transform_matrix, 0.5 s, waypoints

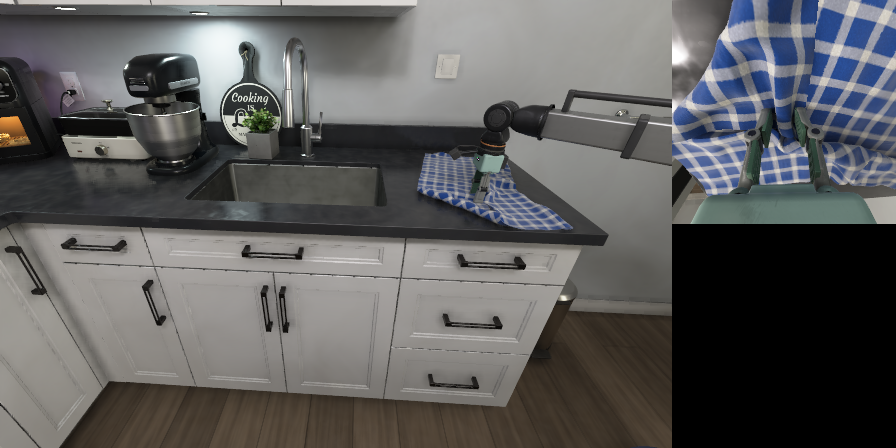R 529 577 932, 6 3 -100, 100 0 6, 31. Base. Camera -341 946 1314, 87 5 -50, 6 -100 1
matrix: -0.005 0.998 0.055 0.529 0.999 0.003 0.034 0.577 0.033 0.055 -0.998 0.932; gripper: 0.031
base: 0.000 0.000 0.000

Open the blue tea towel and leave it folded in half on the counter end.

matrix: -0.006 0.999 0.050 0.519 1.000 0.004 0.031 0.576 0.031 0.050 -0.998 0.932; gripper: 0.012
